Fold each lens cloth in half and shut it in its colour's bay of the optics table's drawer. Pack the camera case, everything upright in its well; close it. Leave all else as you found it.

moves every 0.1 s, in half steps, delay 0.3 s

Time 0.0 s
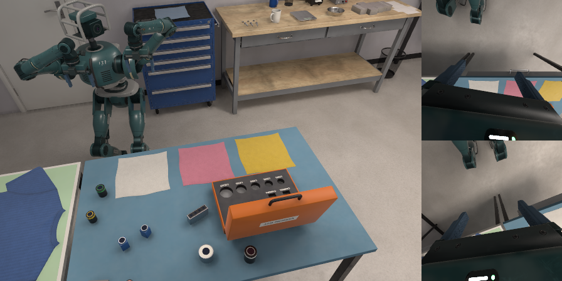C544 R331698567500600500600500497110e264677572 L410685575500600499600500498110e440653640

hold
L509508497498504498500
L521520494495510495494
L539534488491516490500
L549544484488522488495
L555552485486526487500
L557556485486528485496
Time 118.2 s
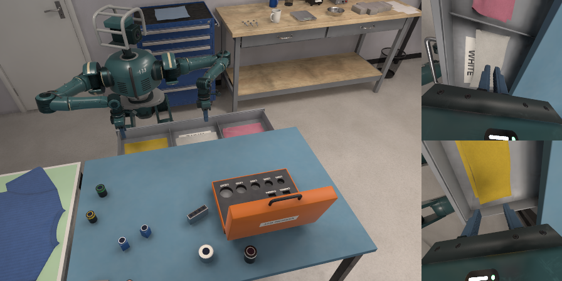C544 R379757537500600500519500402049e305693522 L494757561504597476519476405009e516704647

L542500526e473484542
L515500509e492468511
Le498454498
Re500498502 Le499454496
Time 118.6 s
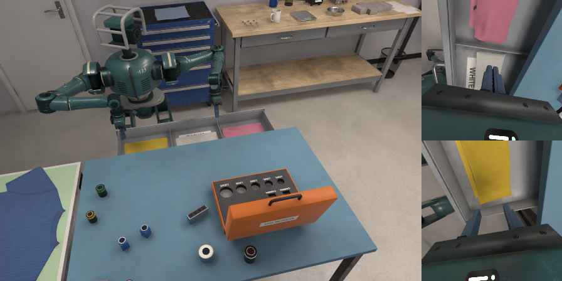C544 R379757537500600500519500402049e305692522 L507757569505595469519468407002e507702662

Le497458493
Le497452493
Le495452491
Le493450491
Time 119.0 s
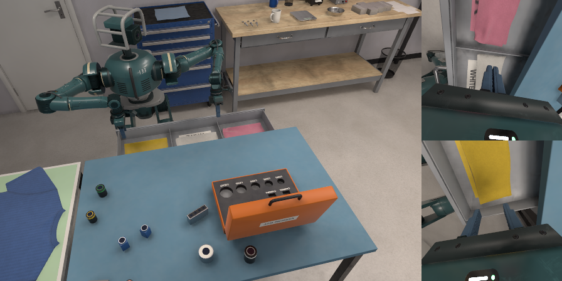C544 R379757537500600500519500402049e305692522 L508757569505595469519468407002e507693661

Le494452489
Le492450486
Le491448482
Le489446480
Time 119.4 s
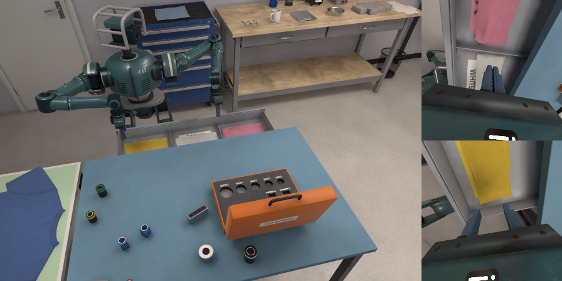C544 R379757537500600500519500402049e305692522 L508757569505595469519469407002e506685660

Le488446478
Le486446473
Le485446471
Le483446467
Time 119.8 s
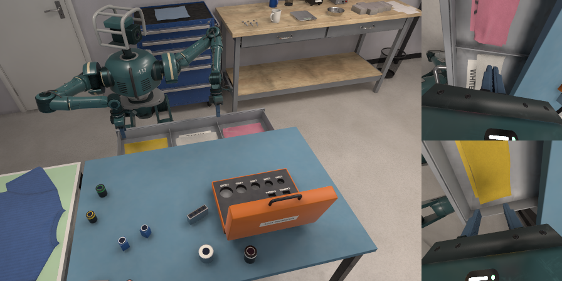C544 R379757537500600500519500402049e305692522 L508757569505595469519469407002e504671654

Le482446464
Le480448462
Le478452460
Le477454457
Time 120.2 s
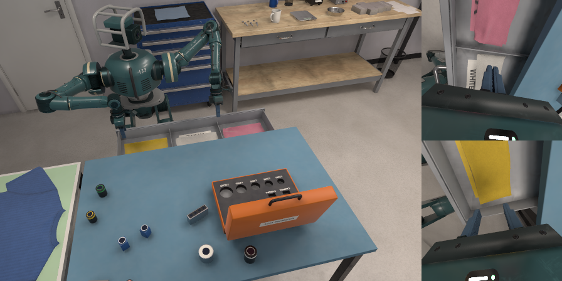C544 R379757537500600500519500402049e305692522 L508757569505595469519469407002e501663649

Le477458457
Le478464460
Le482470462
Le484474465
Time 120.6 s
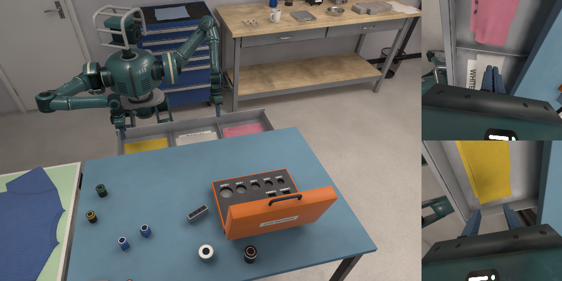C544 R379757537500600500519500402049e305692522 L508757569505595469519469407002e495650638

Le483478467
Le485482471
Le486486475
Le490488478
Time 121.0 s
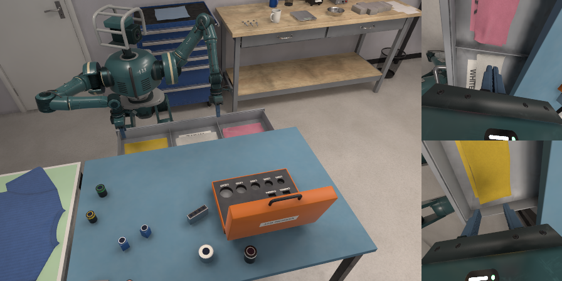C544 R379757537500600500519500402049e305692522 L508757569505595469519469407002e491644630

L502500502498500500495
L512502522494500499500
L524508547488500498500
L521512567484500497500
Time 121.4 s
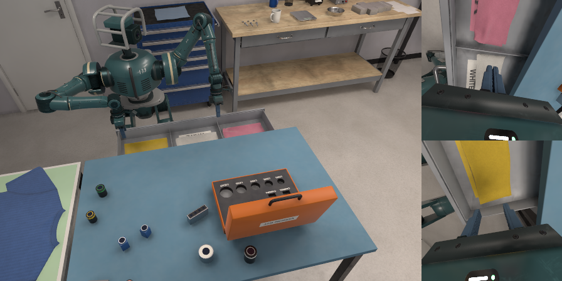C544 R379757537500600500519500402049e305692522 L508757569506595469519468407000e489642626

L508516574483500495500
L497520579483500495500e477540612
L492522580483500495500e465552620
L492520559486500498500e467548598
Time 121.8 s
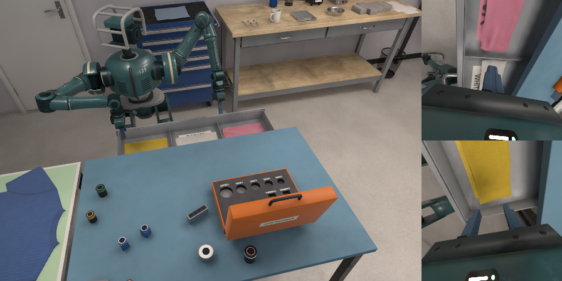C544 R379757537500600500519500402049e305692522 L512759582508591458518458411000e489648646

L494514535492500499500
L498510524496500499500
L498508522496500499500
L497508520496500501500e485516526
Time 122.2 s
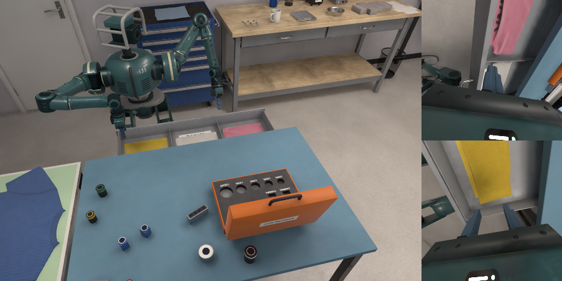C544 R379757537500600500519500402049e305692522 L510763594509585449517448416000e483658666

L495508517494500501500e493500505
L499514520494500499500e498496500
L500534526492498497500
L496556526490500496500
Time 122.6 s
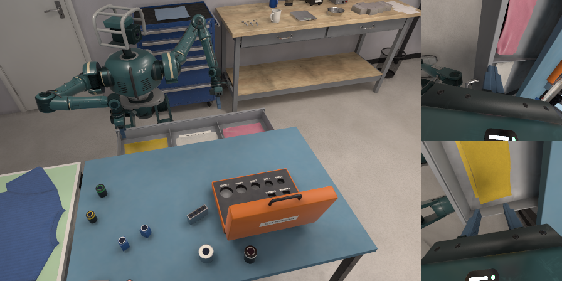C544 R379757537500600500519500402049e305692522 L509765598509583445517445419000e480661671

L492570513489500496500
L490570500490500498500
L491554494494500499500
L494532497496500499500
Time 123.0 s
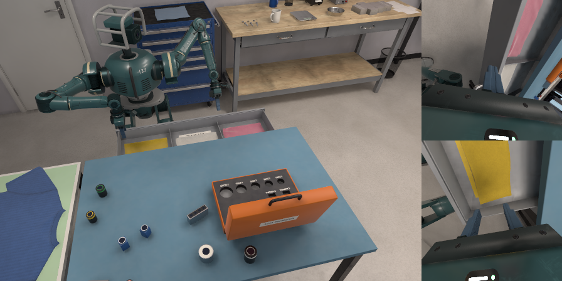C544 R379757537500600500519500402049e305692522 L509775603512579440516438423000e480673679

L496514499
L500504500
hold
hold
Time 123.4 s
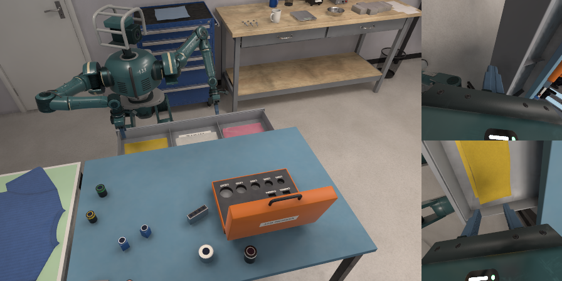C544 R379757537500600500519500402049e305692522 L507783602512576436516435425000e482684682

L501500496
L500500488
L501500482
L504500478
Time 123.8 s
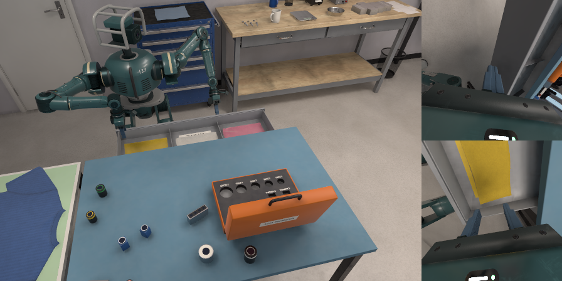C544 R379757537500600500519500402049e305692522 L507784601512576437516436425000e483683682

L506500477500500498500
L504500476
L503500482
L502500488
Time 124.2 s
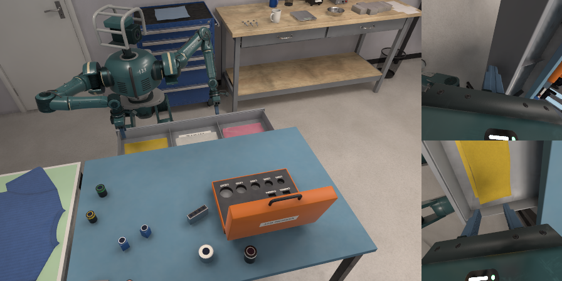C544 R379757537500600500519500402049e305692522 L508784597512576437515436425000e488682678

hold
hold
L501500496
hold
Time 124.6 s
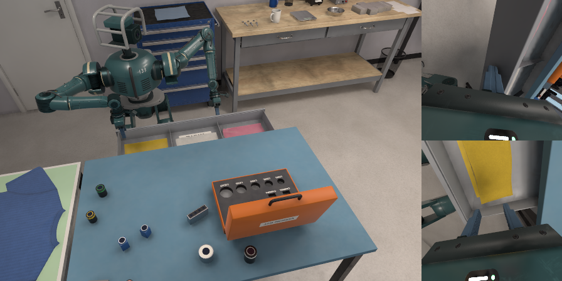C544 R379757537500600500519500402049e305692522 L508784595512577437515436425000e491682675

hold
L500498488
L502498478
L504498466
L505498460e540492456
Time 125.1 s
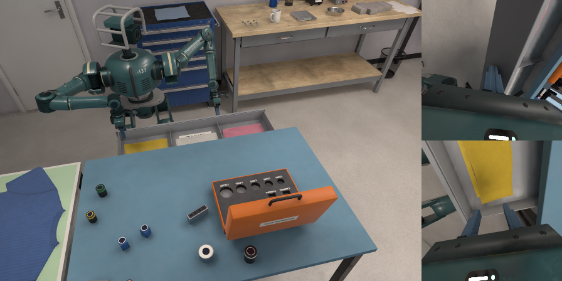C544 R379757537500600500519500402049e305692522 L508784594512577437515436425000e492681674

L505498456e543490449
L505498456e539492448
L505498456e535494449
L505498456e533494451
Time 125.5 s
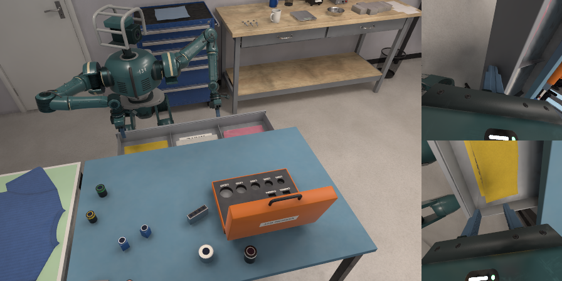C544 R379757537500600500519500402049e305692522 L510784588513577437515436425000e500679665

L507500457e529496452
L509500459e526498456
L509500459e524498457
L509498457e522498455
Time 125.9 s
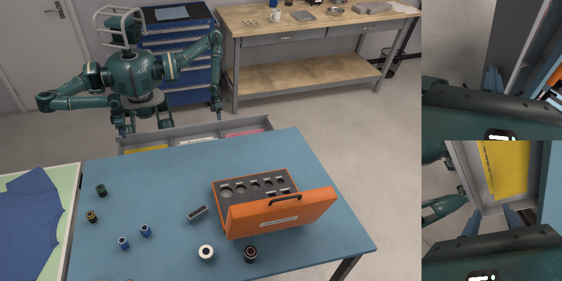C544 R379757537500600500519500402049e305692522 L511784580513577437515436425000e507678655

L509498457e518498454
L509498457e516498456
L509498459e515500460
L509498459e513500460
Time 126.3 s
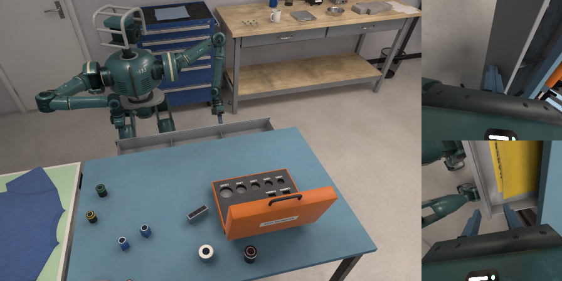C544 R379757537500600500519500402049e305692522 L513784572512577437515436425000e511677645

L509498459e511500461
L509498459e508500463
L507498457e509500461
L505498456e509500459
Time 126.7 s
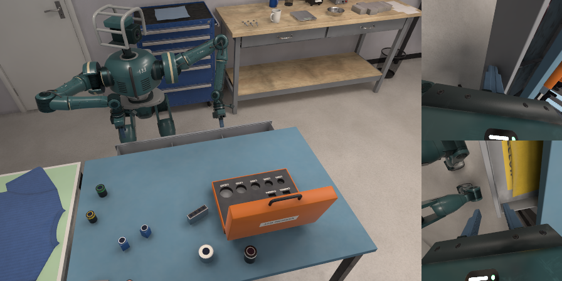C544 R379757537500600500519500402049e305692522 L515784563512577437515436425000e514677636

L505498456e507500459
L505498458e505500460
L507498459e504500462
L507498461e502500462
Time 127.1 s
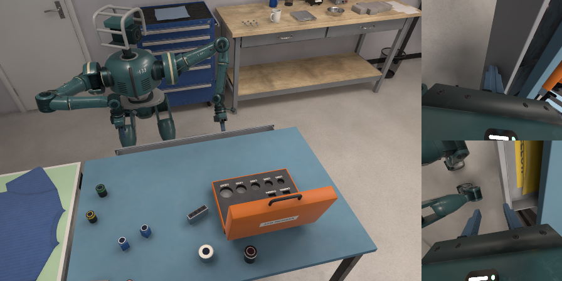C544 R379757537500600500519500402049e306691522 L516784554513577437515436425000e516676627

L507500461e501500462
L507500459e499500459
L507500459e497498457
L507502459e497498457
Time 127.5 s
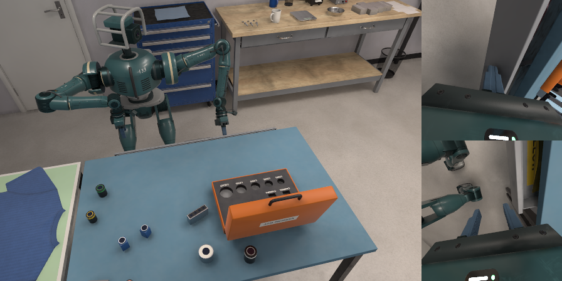C544 R379757537500600500519500402049e306692522 L518783546513577437515436425000e516676618

L507500461e497498459
L508500465e494498462
L507500473e495500473
L505502483e497500481
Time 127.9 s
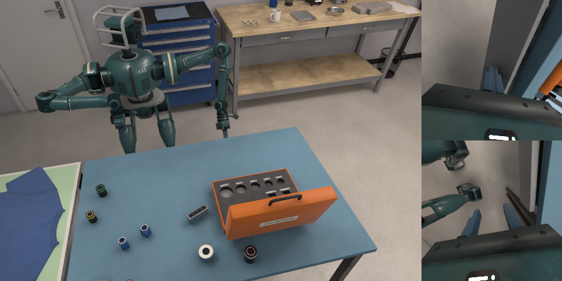C544 R379757537500600500519500402049e305692522 L519784539513577437515436425000e515676611

L503502492e500500490
hold
hold
hold
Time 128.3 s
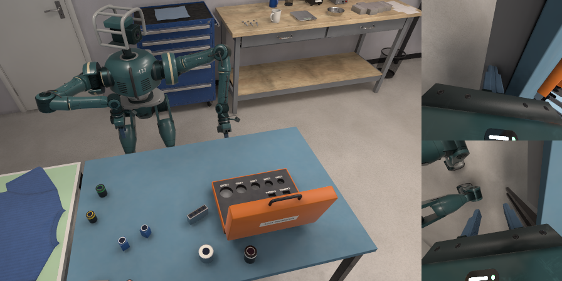C544 R379757537500600500519500402049e305691522 L520784533512577437515436425000e514675604

R500496486498506498504 L499498506
R501490470496516497503 L497496516
R498482453493524495500 L495492530e494484513
R497476445491528494500 L496488536e491478515
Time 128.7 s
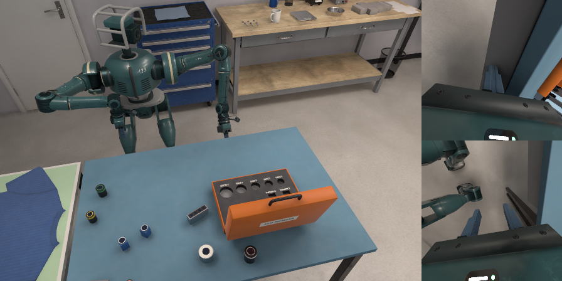C544 R379757536500600500518499402052e305691522 L520783533512576437515435425000e514675604

R494474440491530494500 L494484537e492478523
R494476438491532494503 L494484537e495480528
R492476438491532494500 L498482534
R493476436491530494500 L501478529500500500514
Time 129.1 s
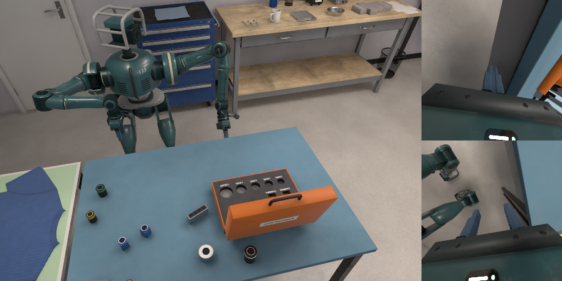C544 R378752525503600494498494400052e301690524 L519781540512576437515435425000e513671608

R494476438491530494500 L502474523500500500509
R496474438491532494503 L505470517498500500514
R494474440491532494500 L507466515
R492474440491532494500 L512462514498500500510
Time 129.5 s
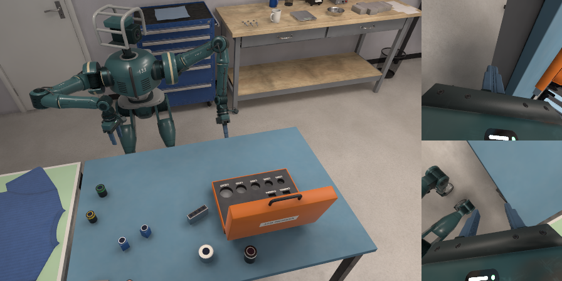C544 R377747512505599486475488404055e298688526 L519776546512576436515435425008e511666615

R492478438491530494500 L512460510498500500500
R492482438489530492500 L515460507498500500506
R495488434490530490500e502494500 L515460507498500500500
R496492428492530488504 L515458507496500499507
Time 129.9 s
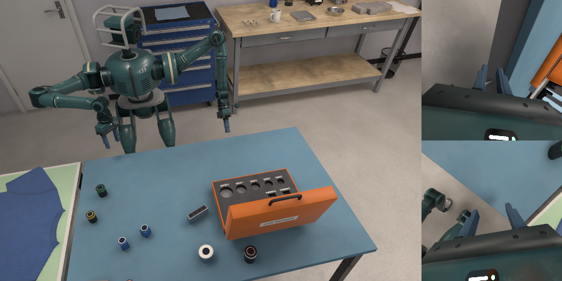C544 R375742500505598480455484412058e298687526 L521769549513575435515434426021e509663621

R499492423492528486500 L513460508
R500494419493528485497 L513462508498500500506
R498496416493528485500 L513462508498500500500
R498500416493528485500 L513462506498500500506
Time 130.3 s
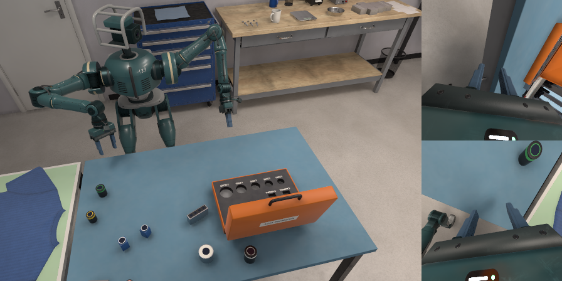C544 R374739483508595471433484427062e299687526 L524759551513574434515432428034e506660633

R497502420491528484500 L513462506498500500500
R497502422491528484500 L513460506496500499506
R497500424491528484500 L515458507
R499500423491528484500 L515456505498500500506e484506536
